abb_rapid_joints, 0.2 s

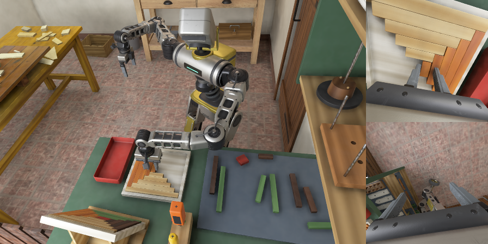R joints 90 120 -76 131 -81 101 -108, 198 -453 175, 0 0 -100, -87 -50 0, 110. L joints 77 23 -82 77 -103 89 88, 515 105 44, 0 0 -100, 58 -82 0, 30. Torso joints 429. Base. Camera 828 750 1049, -44 -53 -72, -71 70 -8
T_ROB_R: MoveAbsJ [90.2,119.9,-76.2,130.7,-80.8,100.8,-108.3], vmax, fine, tool0;
T_ROB_R: g_MoveTo 110.0;
T_ROB_L: MoveAbsJ [76.7,23.1,-82.5,76.5,-102.5,89.5,88.0], vmax, fine, tool0;
T_ROB_L: g_MoveTo 29.8;
Set_torso [429.1];
Set_base [0.0,0.0,0.0];

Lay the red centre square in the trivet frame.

T_ROB_L: MoveAbsJ [77.5,23.4,-82.1,77.3,-102.0,90.4,88.5], vmax, fine, tool0;
